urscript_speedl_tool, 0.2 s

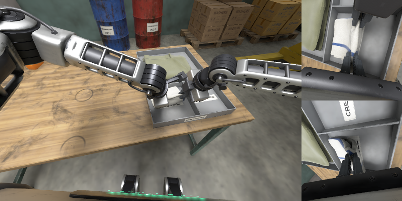R 139 379 332, -27 90 34, 17 39 -91, 8. L 52 378 313, 22 88 42, 17 39 -91, 8. Base. Head 3 52. Camera 461, 0 78 62, 100 0 0

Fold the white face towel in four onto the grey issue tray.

speedl(in_tool([0.004, 0.063, 0.020, -0.03, 0.01, -0.03]), a=5) # right
rq_move(243) # right
speedl(in_tool([-0.009, 0.063, 0.017, -0.02, -0.01, -0.01]), a=5) # left
rq_move(246) # left
set_base([0.000, 0.000, 0.00])
set_head([0.00, 0.00])
